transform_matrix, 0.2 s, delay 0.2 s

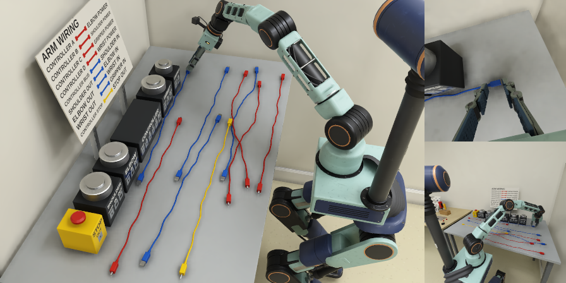R 635 -420 45, 50 2 -87, 3 -100 -1, 36. Base. Camera 188 1059 1055, 17 -71 -68, -97 -24 0
matrix: 0.868 0.034 0.495 0.635 0.026 -0.999 0.025 -0.420 0.496 -0.009 -0.868 0.045; gripper: 0.036
base: 0.000 0.000 0.000

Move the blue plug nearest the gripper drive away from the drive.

matrix: 0.868 0.028 0.496 0.641 0.021 -1.000 0.020 -0.420 0.496 -0.006 -0.868 0.028
